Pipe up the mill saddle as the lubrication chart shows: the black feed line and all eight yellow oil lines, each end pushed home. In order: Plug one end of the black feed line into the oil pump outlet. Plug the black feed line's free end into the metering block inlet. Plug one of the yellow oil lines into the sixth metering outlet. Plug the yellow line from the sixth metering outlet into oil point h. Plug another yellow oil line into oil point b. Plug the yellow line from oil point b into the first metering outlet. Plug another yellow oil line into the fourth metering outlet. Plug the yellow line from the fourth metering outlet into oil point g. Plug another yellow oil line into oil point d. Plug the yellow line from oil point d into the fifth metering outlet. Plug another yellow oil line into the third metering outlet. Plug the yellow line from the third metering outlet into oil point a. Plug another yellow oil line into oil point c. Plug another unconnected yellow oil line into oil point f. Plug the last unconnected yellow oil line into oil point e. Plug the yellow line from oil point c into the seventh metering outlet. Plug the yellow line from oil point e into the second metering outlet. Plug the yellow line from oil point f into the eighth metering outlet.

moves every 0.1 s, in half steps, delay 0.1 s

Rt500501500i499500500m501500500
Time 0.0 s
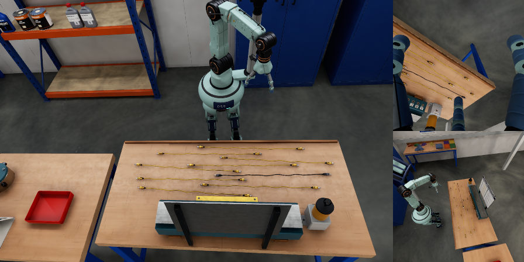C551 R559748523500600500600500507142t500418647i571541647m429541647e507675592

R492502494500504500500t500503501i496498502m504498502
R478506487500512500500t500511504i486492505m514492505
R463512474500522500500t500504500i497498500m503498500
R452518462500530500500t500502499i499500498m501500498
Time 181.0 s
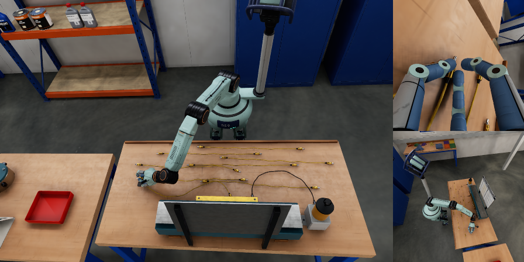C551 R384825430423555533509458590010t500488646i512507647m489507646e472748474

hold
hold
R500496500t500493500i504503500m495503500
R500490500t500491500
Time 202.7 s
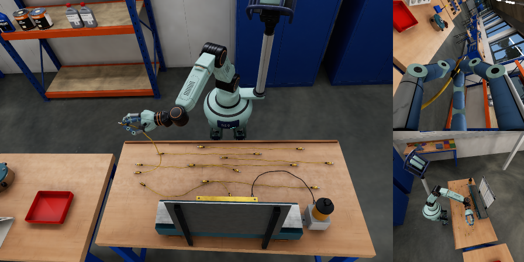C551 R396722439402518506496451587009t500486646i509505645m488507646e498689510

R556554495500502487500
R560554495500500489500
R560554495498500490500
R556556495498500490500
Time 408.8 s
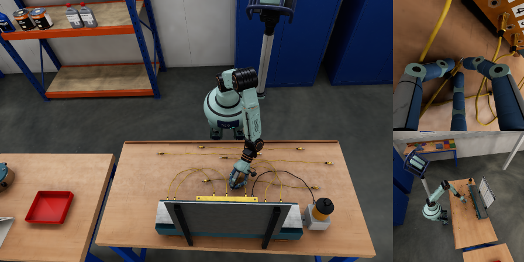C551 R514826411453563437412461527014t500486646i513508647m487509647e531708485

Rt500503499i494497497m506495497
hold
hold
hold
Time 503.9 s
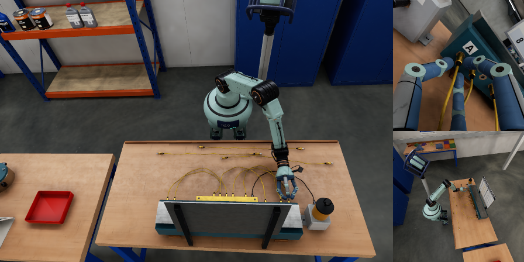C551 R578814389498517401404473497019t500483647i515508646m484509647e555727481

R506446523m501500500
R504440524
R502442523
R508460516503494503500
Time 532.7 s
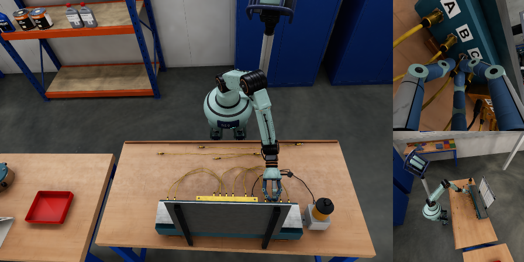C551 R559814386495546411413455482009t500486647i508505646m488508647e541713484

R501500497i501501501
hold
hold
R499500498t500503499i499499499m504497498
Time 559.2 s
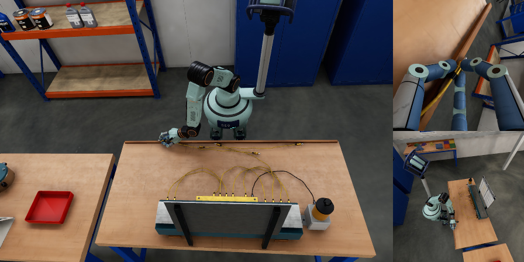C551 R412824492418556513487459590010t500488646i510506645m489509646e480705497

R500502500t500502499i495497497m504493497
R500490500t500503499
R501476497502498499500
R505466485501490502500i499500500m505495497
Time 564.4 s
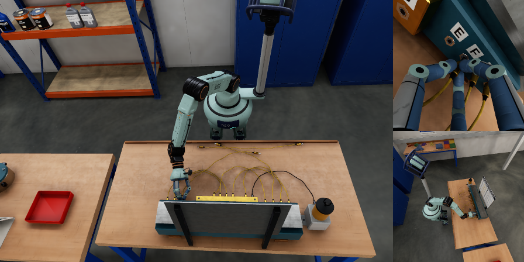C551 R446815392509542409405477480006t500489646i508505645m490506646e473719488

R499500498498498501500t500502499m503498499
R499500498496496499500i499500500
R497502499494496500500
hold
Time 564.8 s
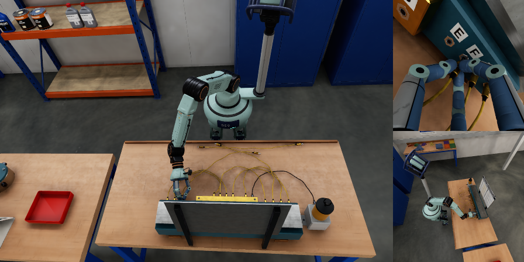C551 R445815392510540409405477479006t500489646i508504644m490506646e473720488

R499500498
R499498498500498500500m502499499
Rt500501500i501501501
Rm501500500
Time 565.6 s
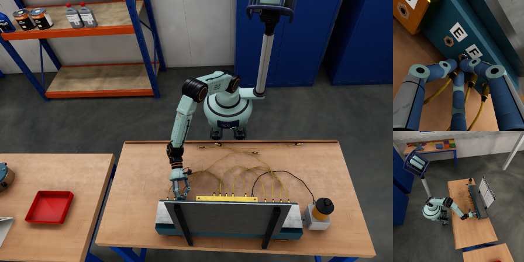C551 R445815392511539408405476478007t500488646i509505646m489506646e472721488

R502500499
R503496501496496499500
R503494501494492500500
R499498498
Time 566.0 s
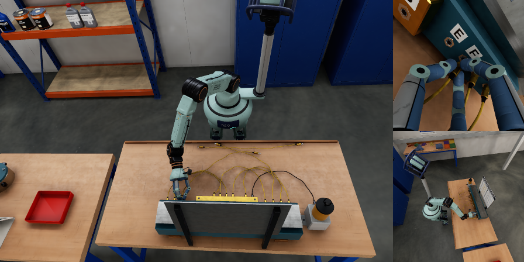C551 R446815392512537408406476478008t500488646i510506647m489506647e472721488

R499502496
R499504496
R497502497
hold
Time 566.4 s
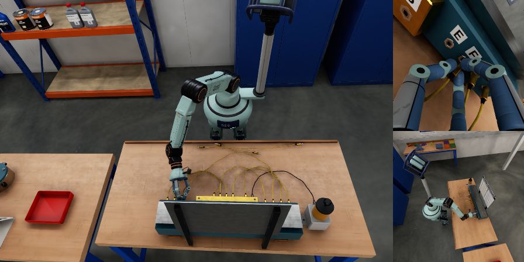C551 R446815392514536408406475476008t500488646i510506647m489506647e471722487

R499502498
hold
hold
hold
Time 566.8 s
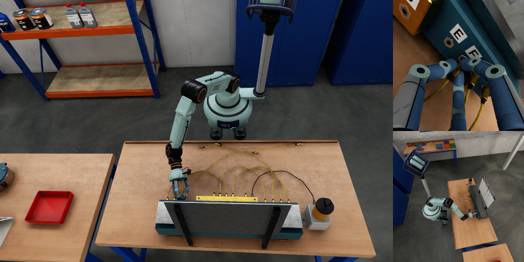C551 R445815392514536408406475476008t500488647i510505647m489506647e471722487

R501500502
R499500504502500499500
R501498504508498499500
R501496502516498498500
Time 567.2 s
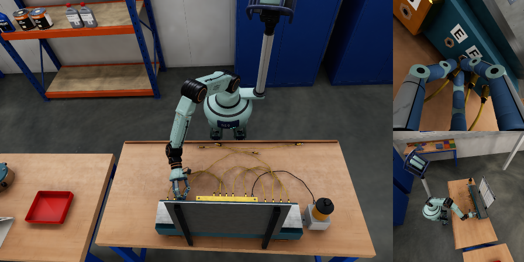C551 R445815392514537408406476476008t500488647i510506647m489506647e471722488

R501496497519498499500
R501496496515498501500
R501498497508500499500
hold
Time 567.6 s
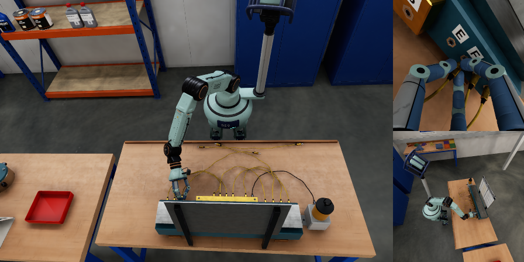C551 R446815392516547413406479472008t500488647i510506647m489507647e472719489

hold
hold
R499498496
R498498494
R500500494
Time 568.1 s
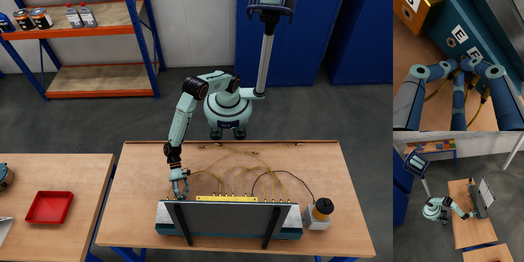C551 R446814392516548414406480472008t500488647i510506647m489506647e473718489

R500502494t500501500
R499502492t500501500
R499502492t500501500
R499500492m502499500
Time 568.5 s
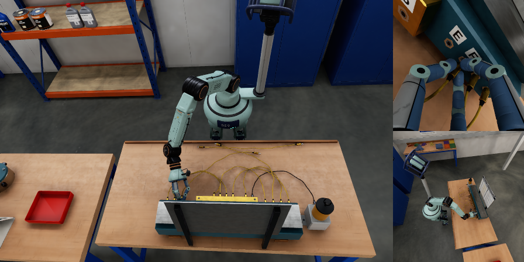C551 R445815391516548414406480472008t500488647i510505647m489506647e473719488

R500500494t500501500
R501500496t500501499m503499499
Rm504500499
hold
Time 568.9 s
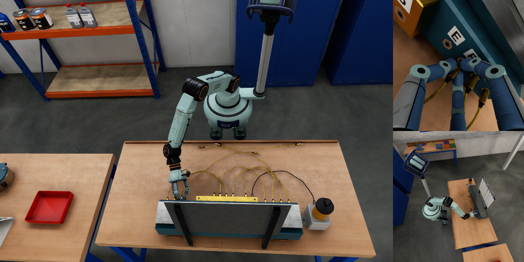C551 R445815390515548414406480472009t500488647i510505647m488506647e473719488

Rm505500499
hold
R503502497492502501500m505499498
R503504497483506500500t500502499
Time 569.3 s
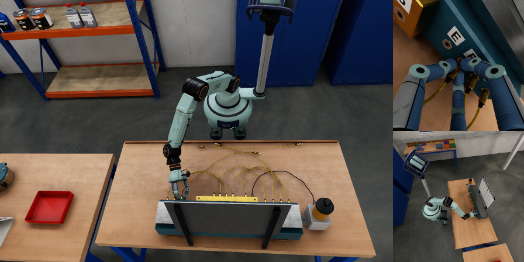C551 R445814390515548414406480472009t500488647i510505647m489506648e473719488

R503504497477508500500m505499498
R504504499474510499500
R503504501474510499500m504498498
R500506500477508500500
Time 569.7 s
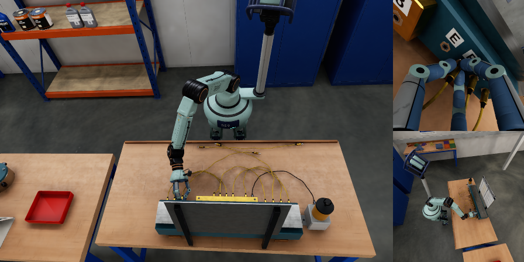C551 R446815389510534406405477481008t500488647i510505647m490507647e472722486

R500504500484506502500
R500502500490504502500m503497498
R500498500494502500500m502497498
hold
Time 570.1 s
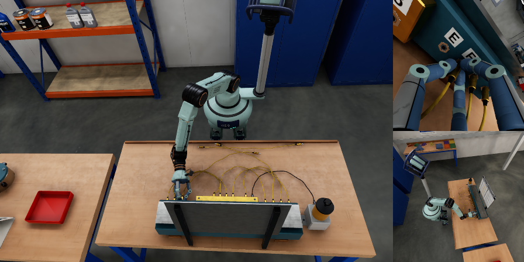C551 R446815389505522403404474489008t500488647i510505647m491507647e472726484

Rt500503499m502496498
Rt500502500i499500500m501497499
Rt500504498i495497497m504496497
Rt500508496i490495495m508494495
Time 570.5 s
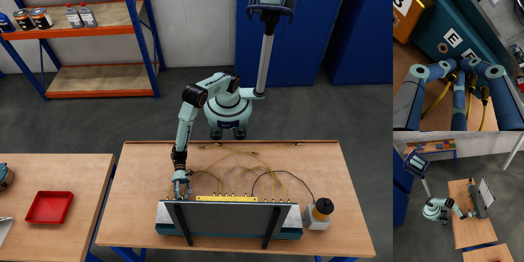C551 R446815389505521402404474490008t500487647i510505647m491507646e471727484

Rt500510495i489494494m511493494
Rt500508496i492496496m509494495
Rt500506497i495497497m507495496
hold
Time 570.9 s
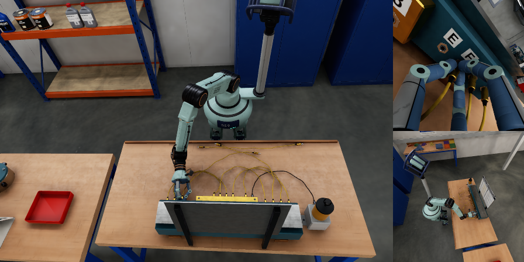C551 R446815389505521402404474490004t500488646i507504645m491507646e471727484

hold
R501500497
hold
R499500496
R498500494
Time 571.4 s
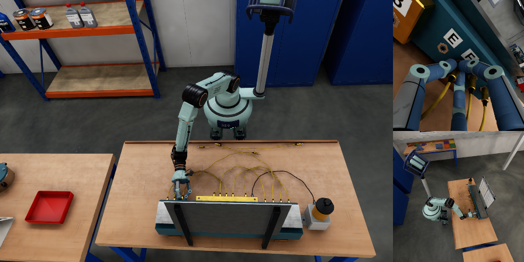C551 R446815389505521402404474490004t500488646i507504645m491507646e472727484

hold
Rt500508496i493496496m508494495
Ri492496496m509493495
Rt500509496i491495495m510493494
Ri492496495
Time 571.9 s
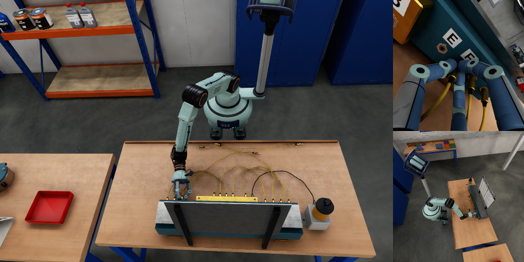C551 R446815389505521402404474490004t500488646i507504645m491506646e471727484

R501500497t500505497i496498497m506495496
R501500502t500499499i503502500m499499499
R501502515498502501500t500495500i508505502m494502501
R503506526494502500500t500495501i509505503m494502501
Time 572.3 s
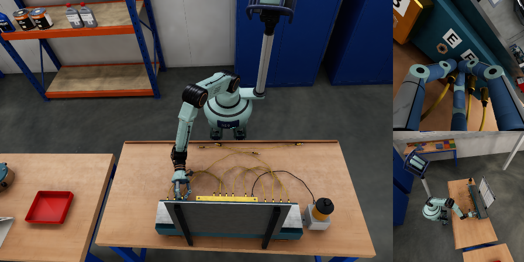C551 R446815389505521402404474490005t500488646i507504644m491507646e472727484

R503508533492502501500t500496501i506504502m494501501
R502508529494504500500t500498500m497501500
R502506518496504499500m499500500
Rm501500500
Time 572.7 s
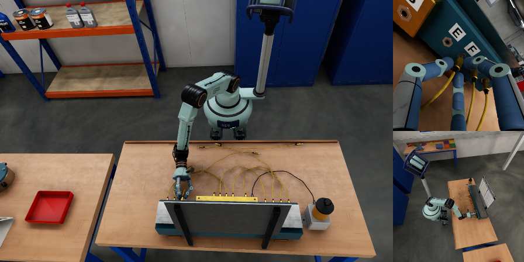C551 R446816395502516401404474493019t500482647i515509647m484509647e470727484

hold
Rt500501500
hold
R501502504
R505502507t500505500i495497500m505497500
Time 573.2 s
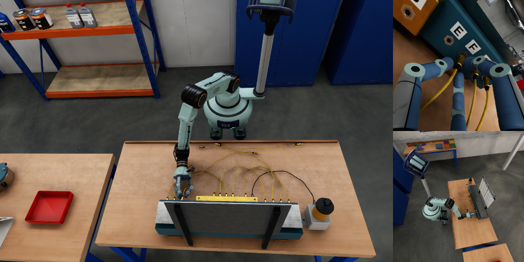C551 R446816396502515401404474494019t500483647i515509647m485509647e470728484

R504502505
Rt500505500i495497500m505497500
Rt500503499i496497498m504498498
Rt500506497i492495495m508495495
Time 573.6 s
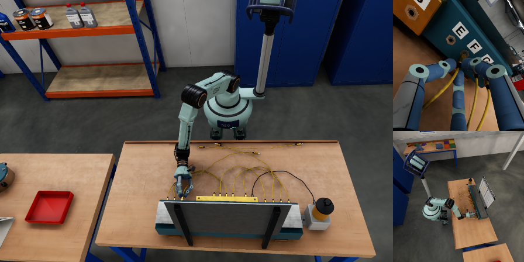C551 R447817397502515401404474494009t500488647i511506647m489506647e470728484

Rt500501500i499500500m501500500
R499498498t500499501i501501501
R499496498t500502499i498499499m503498498
R497494497t500506497i494496496m508495495
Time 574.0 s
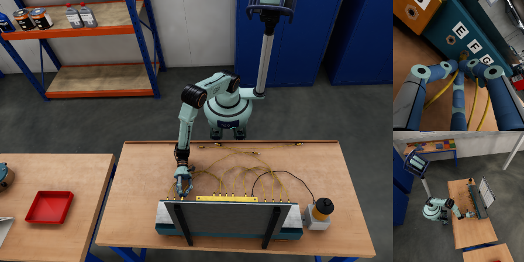C551 R447817397502515401404474494003t500490646i507504645m491505646e470728484

R498496494t500500501i503502502m499500501
R498496494t500499501
Rt500498501i504503503m498501501
hold
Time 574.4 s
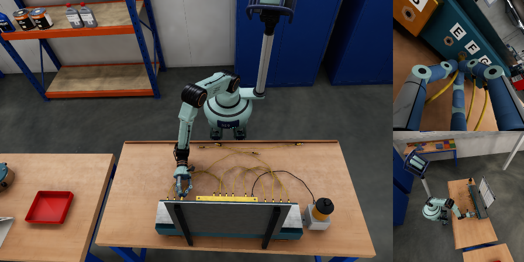C551 R446816396502515401404474494002t500490646i507504645m491505646e470727484

Ri505503503
Ri505503504m501500500
Rt500501500i506503504m501500500
Ri506504504
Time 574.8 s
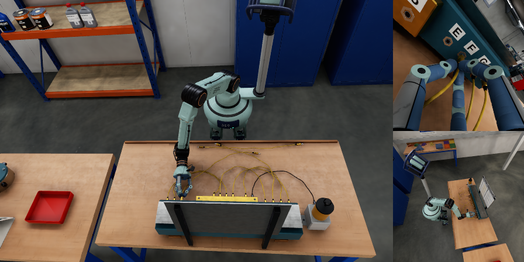C551 R446815396502515401404474494005t500489647i508505647m491505647e470727484

Ri501500500
Ri498499498
R499502503496500499500i497498498
R499504503492502501500t500505500i493496499m504497500
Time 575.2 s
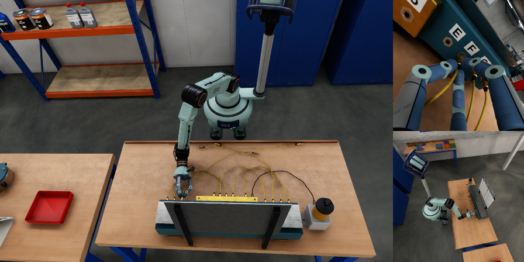C551 R446815396502515401404474494006t500490647i510506647m491506647e471727484

R499504503494504500500i495497500
Rt500506500i495497500m505497500
Ri499499499m506496499
Rt500502498m505496498
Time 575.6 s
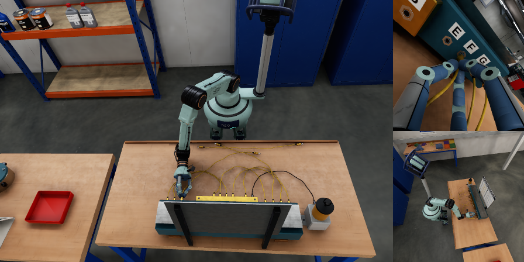C551 R446816396500511401404473497001t500492649i507504648m492505649e470729483

Rt500508496i492496496m508494495
Rt500511494i488493494m512492492
Rt500513494i487493493m513492492
hold
Rt500510496i490495495m510494494
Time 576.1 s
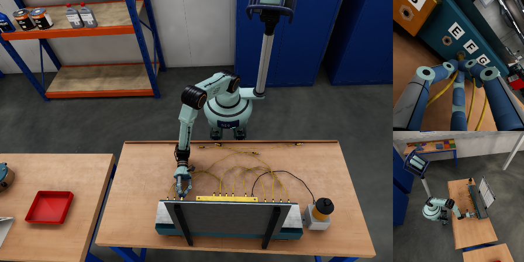C551 R446816396500511401404473497000t500492648i506503647m494504648e470729483

R501500496
R501500491
R502502487
R499502485t500509495
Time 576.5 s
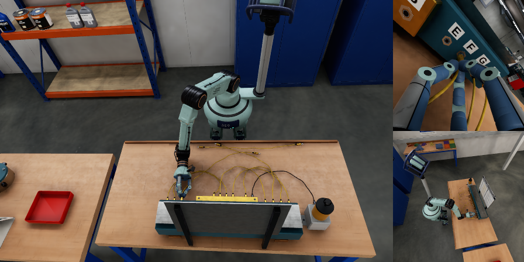C551 R446816396500511401404473497000t500493648i506504648m494505648e470729483

R498502484t500510495i489493494
R499502481t500511494i488493493m511492493
R501502478i487492493m512492492
R500500477
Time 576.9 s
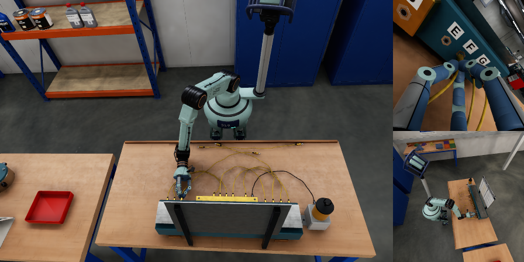C551 R446816396500511401404474497000t500493648i506503647m494504648e470730483

Rt500509495i490494494m510494494
Rt500510495i489494494
Rt500511495i488493494m512493493
Rt500512494i487493493m512492492
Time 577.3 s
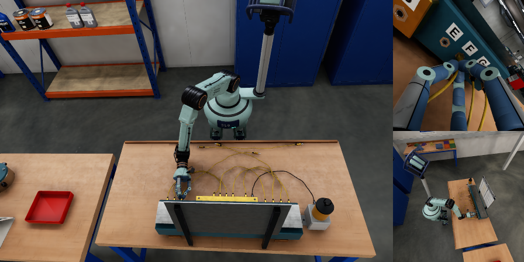C551 R446816394500511401404474497000t500493648i506503647m494504648e470730483

R502502487
R503502484
R501502480
R501502478
R502502476
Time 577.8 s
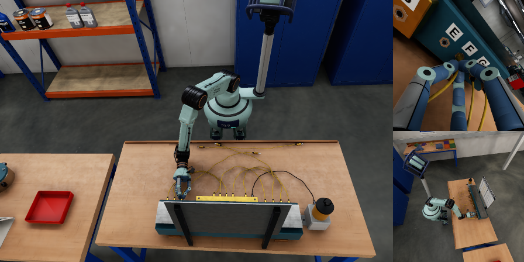C551 R446816394500511401404474497000t500493648i506503647m494504648e471730483

hold
hold
R503504484
R504504492
R503504497
